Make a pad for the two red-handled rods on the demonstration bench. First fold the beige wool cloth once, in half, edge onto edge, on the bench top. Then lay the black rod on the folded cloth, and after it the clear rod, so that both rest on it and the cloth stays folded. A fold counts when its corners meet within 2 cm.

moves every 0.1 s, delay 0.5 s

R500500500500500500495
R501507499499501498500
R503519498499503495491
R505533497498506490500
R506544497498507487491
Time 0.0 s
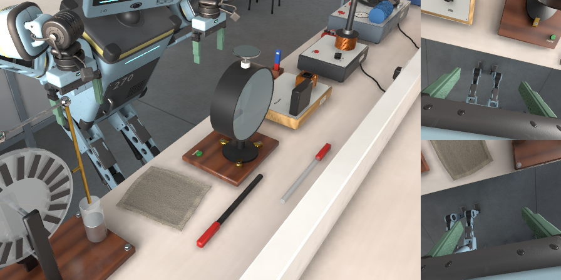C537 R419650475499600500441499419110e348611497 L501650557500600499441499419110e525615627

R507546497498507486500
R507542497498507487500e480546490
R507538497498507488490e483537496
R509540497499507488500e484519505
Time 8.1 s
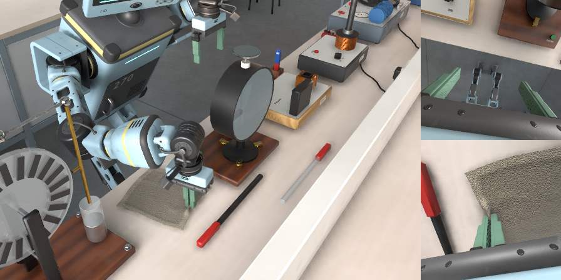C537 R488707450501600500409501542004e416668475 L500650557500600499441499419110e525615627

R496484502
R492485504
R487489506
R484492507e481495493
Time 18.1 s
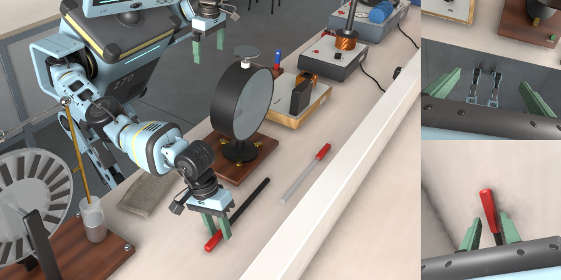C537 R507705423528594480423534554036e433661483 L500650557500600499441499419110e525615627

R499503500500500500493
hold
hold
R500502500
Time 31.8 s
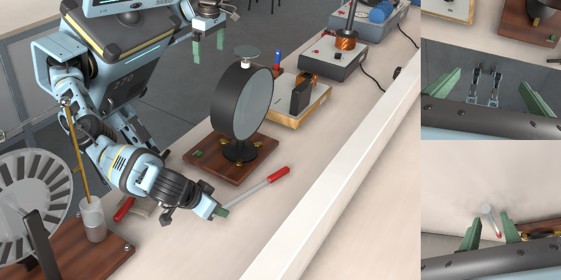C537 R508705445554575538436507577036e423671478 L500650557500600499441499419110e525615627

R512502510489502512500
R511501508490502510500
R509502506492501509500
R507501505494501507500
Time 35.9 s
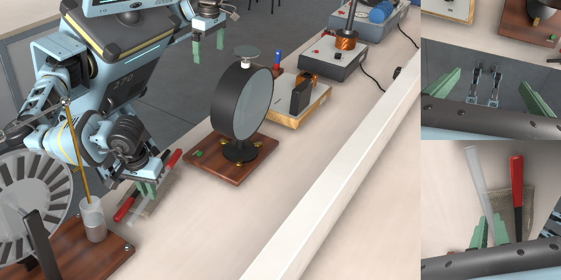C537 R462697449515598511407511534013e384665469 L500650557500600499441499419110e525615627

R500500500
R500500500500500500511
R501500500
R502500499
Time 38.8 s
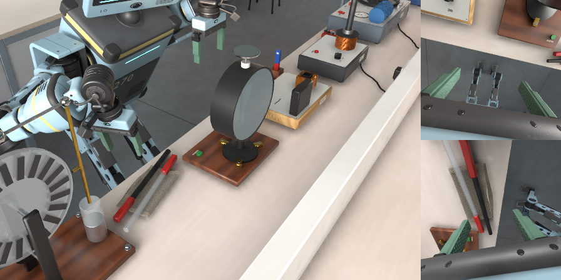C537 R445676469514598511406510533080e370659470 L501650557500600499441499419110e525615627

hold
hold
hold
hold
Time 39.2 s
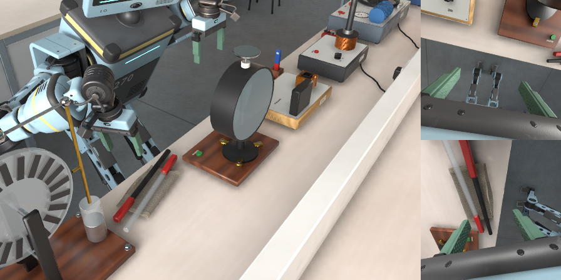C537 R445676469514598511406510533080e370659470 L501650557500600499441499419110e525615627

done
